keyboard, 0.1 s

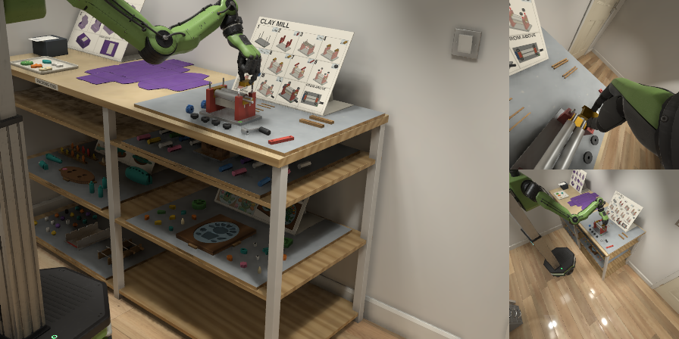R -12 498 1963, -11 99 -1, 82 9 -57, 5, tips 15 36 125, 16 67 126, 6 44 65, -10 42 57. Base. Camera 652, 1 38 92, 100 -3 0

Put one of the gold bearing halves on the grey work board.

> x5
